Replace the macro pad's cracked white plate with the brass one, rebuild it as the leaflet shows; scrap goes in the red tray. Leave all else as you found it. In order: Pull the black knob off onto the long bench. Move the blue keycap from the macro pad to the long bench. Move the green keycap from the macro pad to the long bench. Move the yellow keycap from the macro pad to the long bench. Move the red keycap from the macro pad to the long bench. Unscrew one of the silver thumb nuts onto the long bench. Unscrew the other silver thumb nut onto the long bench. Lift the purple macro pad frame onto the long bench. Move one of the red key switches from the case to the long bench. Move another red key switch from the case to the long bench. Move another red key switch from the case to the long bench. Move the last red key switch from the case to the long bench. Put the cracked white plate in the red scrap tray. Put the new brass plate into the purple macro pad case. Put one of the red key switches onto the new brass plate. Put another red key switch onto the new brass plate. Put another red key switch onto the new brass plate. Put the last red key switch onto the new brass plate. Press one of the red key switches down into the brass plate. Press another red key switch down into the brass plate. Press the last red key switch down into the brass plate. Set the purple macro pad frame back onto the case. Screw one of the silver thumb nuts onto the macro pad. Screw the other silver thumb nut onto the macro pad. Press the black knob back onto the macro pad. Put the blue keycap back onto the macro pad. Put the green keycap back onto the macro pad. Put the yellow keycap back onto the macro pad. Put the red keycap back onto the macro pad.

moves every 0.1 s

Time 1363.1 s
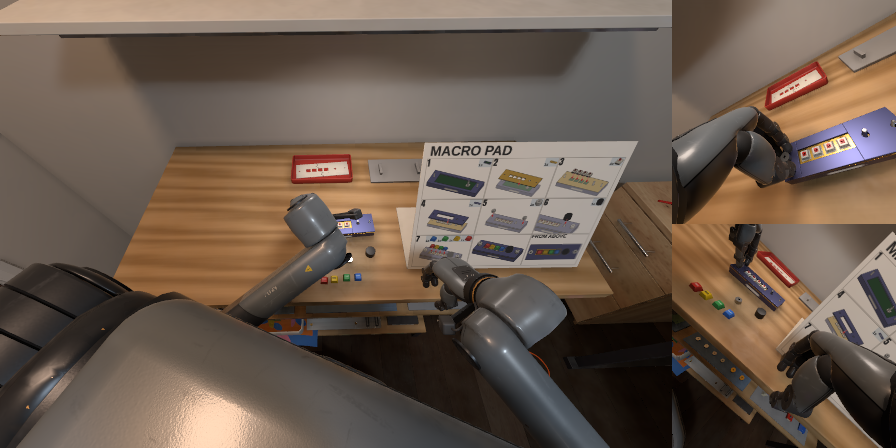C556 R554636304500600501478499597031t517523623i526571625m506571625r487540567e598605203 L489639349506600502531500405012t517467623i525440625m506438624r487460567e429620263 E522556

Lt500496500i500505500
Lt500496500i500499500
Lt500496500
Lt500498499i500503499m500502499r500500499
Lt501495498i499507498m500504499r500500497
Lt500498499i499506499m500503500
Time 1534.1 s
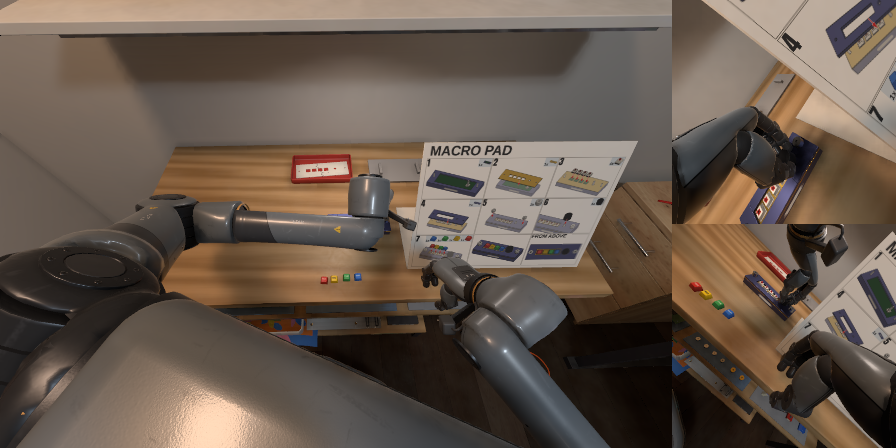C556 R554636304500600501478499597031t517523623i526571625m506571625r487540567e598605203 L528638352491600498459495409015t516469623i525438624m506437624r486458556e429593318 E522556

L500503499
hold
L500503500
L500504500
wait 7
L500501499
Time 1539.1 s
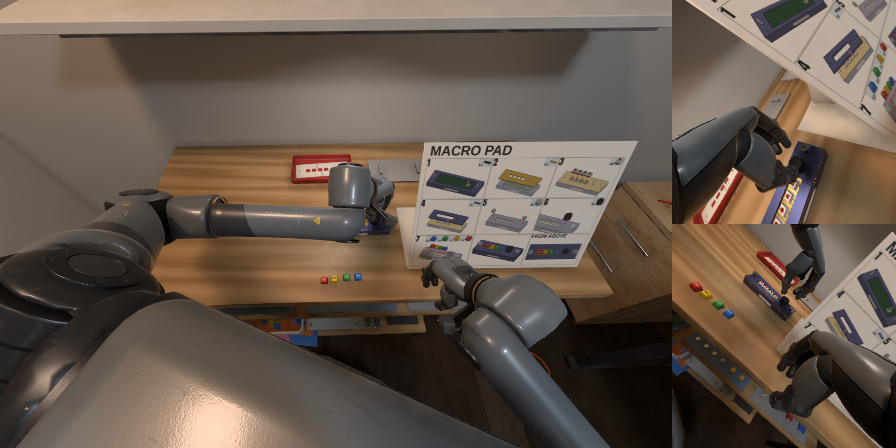C556 R554636304500600501478499597031t517523623i526571625m506571625r487540567e598605203 L527631352500600504438503421028t517475623i526431625m506431625r487460567e419589317 E522556

L499498501503516493500
L498498501503516493500
L498498501504516494500e482484497
L498499501503516494500
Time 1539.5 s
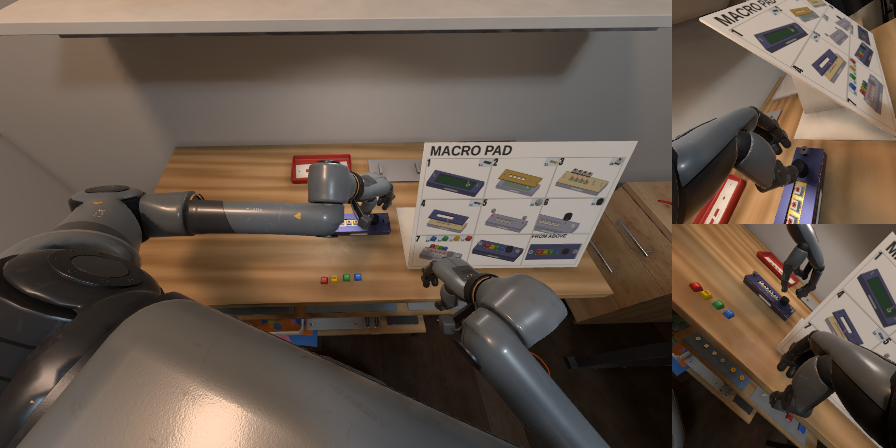C556 R554636304500600501478499597031t517523623i526571625m506571625r487540567e598605203 L527630352511599508422514439028t517475623i526431625m506431625r487460567e411583315 E522556

L499499502503516493500
L499499502503516493500
L498499501503517494500
L498498501503517494500
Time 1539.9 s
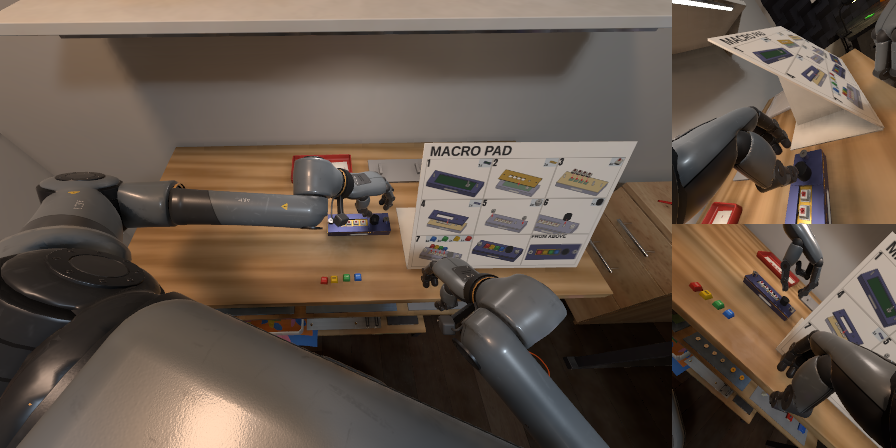C556 R554637304500600501478499597031t517523623i526571625m506571625r487540567e598605203 L527629352521597509412523457028t517475623i526431625m506431625r487460567e406576315 E522556

L498498501503516493500
L498499502503515493500
L498499502502514495500
L499499502502511496500
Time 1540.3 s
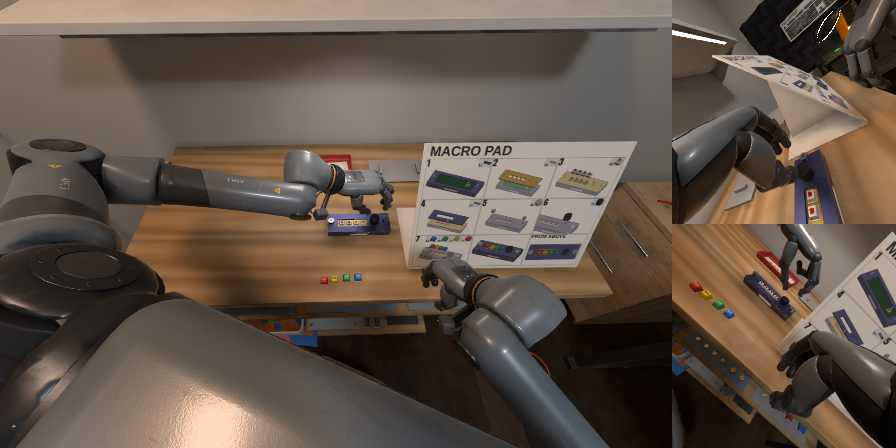C556 R554636304500600501478499597031t517523623i526571625m506571625r487540567e598605203 L526629352533594507407533483028t517475623i526431625m506431625r487460567e406564320 E522556

L500498501502508497500
L499499500501505498500
L499499501500503499500
hold
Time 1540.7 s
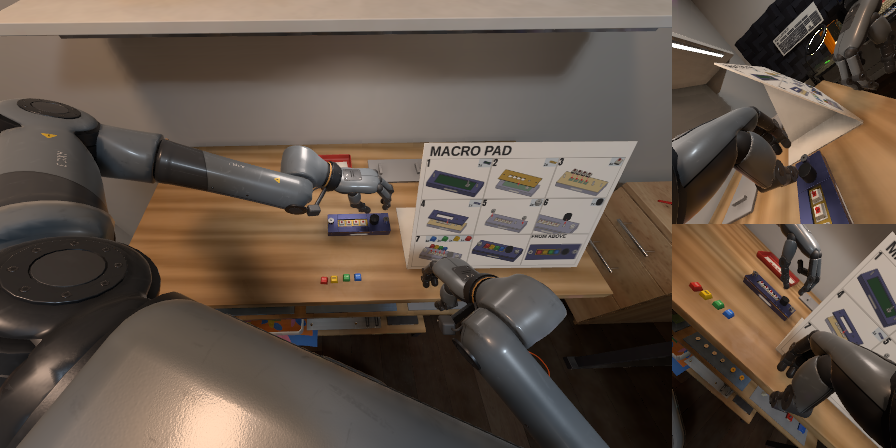C556 R554637304500600501478499597031t517523623i526571625m506571625r487540567e598605203 L525628353537593506408537491028t517475623i526431625m506431625r487460567e409554324 E522556

hold
hold
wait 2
Lt504499500i500496501m500499500
Lt527487498i502477500m500488503r500501506
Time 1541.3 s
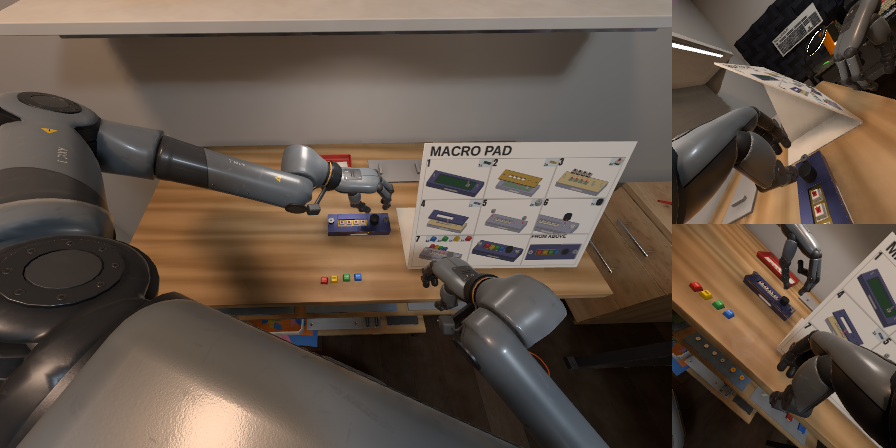C556 R554636304500600501478499597031t517523623i526571625m506571625r487540567e598605203 L525628353537593506407537492028t518475624i526430625m506431625r487460567e409554324 E522556

Lt547467486i505453492m500466503r500491533
Lt548448470i506439478m500436491r497450552
Lt523439457i505452476m500436481r492407532
Lt494448461i503475483m500452475r491404498
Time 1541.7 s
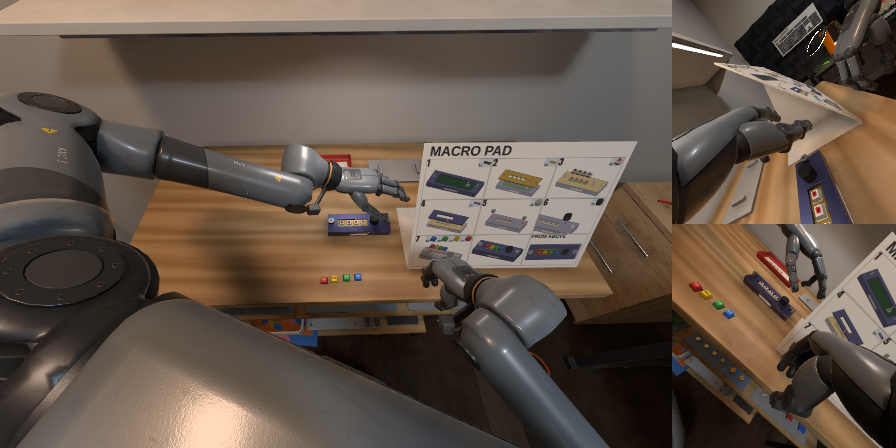C556 R554636304500600501478499597031t517523623i526571625m506571625r487540567e598605203 L525628353537593506407537492041t574428597i532370609m506371621r484417620e409554324 E522556

Lt485469477i501491491m500477482
Lt488489493i500500501m500494494
Lt496506505i497522517m500520513r500502502
Lt495521512i494555527m500568519r505548521
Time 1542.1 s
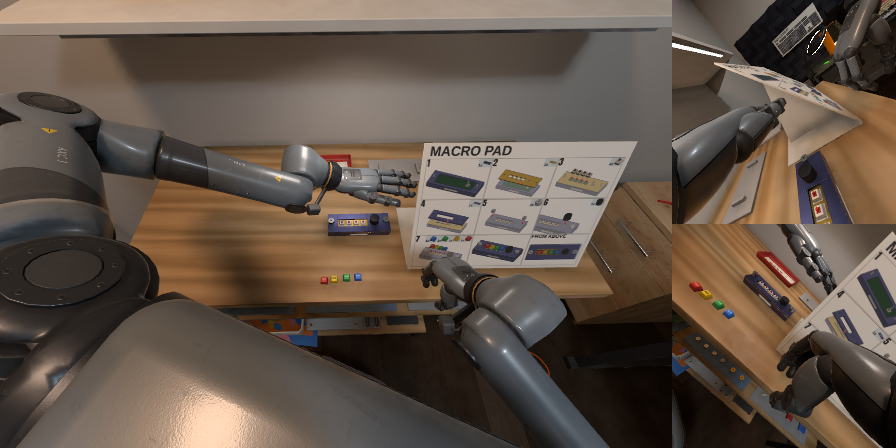C556 R554636304500600501478499597031t517523623i526571625m506571625r487540567e598605203 L525628353537593506407537492023t559399576i532365605m506354609r478358599e409554324 E522556

Lt486535512i492578521m500598488r508591503
Lt473544504i494564506m500582460r508592465
Lt470539498m500542456r504556447
Lt479526496m500510476
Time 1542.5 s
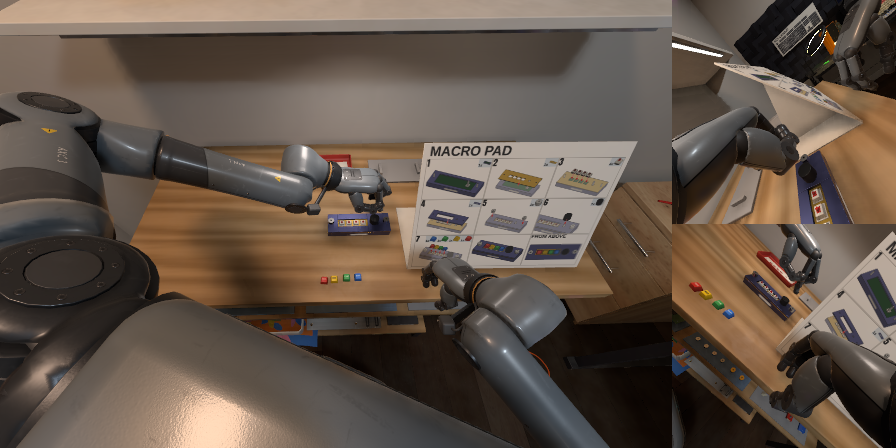C556 R554636304500600501478499597031t517523623i526571625m506571625r487540567e598605203 L525628353537593506407537492000t541436587i524445626m506452592r487454592e409554324 E522556

Lt488513495i500502499m500503492
Lt491506496m500500495
L500501500m500500496
L501503500
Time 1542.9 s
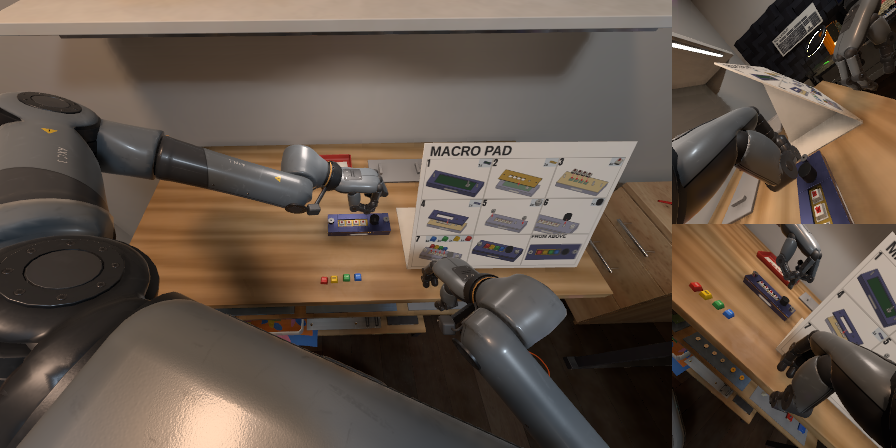C556 R554636304500600501478499597031t517523623i526571625m506571625r487540567e598605203 L525629353537593506407537492000t535452585i523464619m506456576r487460567e409554324 E522556

L501505500t491502496
L500506500
L500507499
L500508499
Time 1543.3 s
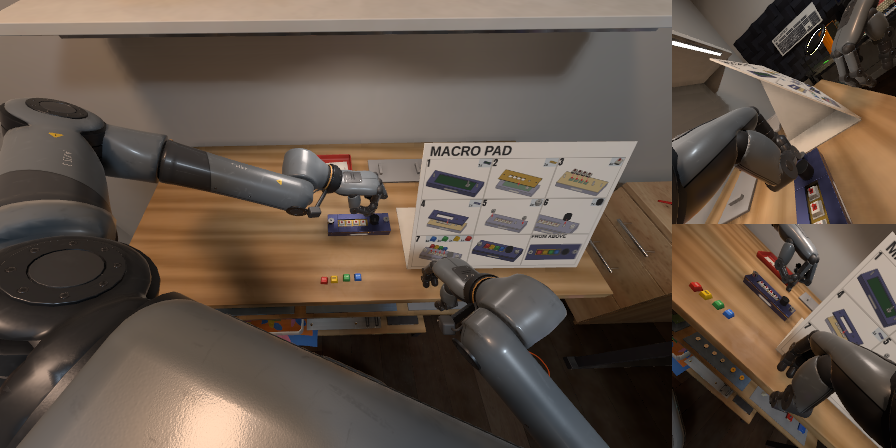C556 R554636304500600501478499597031t517523623i526571625m506571625r487540567e598605203 L525631353537593506407537492000t535452585i523464619m506456575r487460567e410556324 E522556

L500508500
L500506500
L500505499
L500503500
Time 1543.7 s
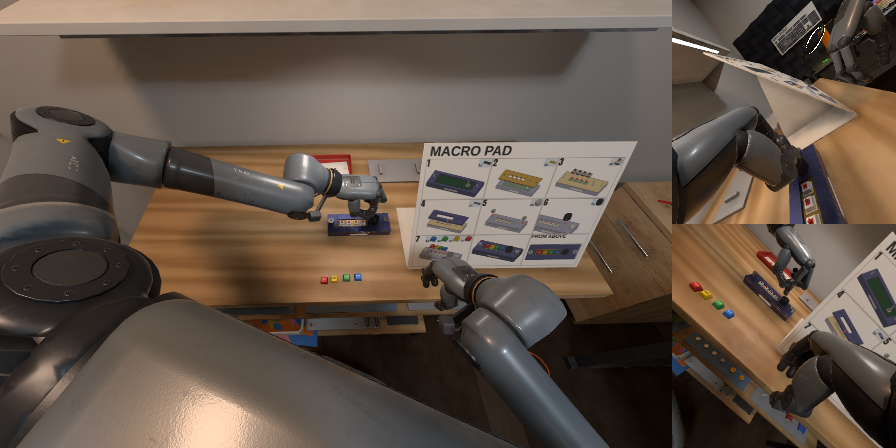C556 R554636304500600501478499597031t517523623i526571625m506571625r487540567e598605203 L525634353537593505407537492000t535452585i523464619m506456575r487460567e410559324 E522556

L500502500
L500501500
hold
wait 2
L500501500
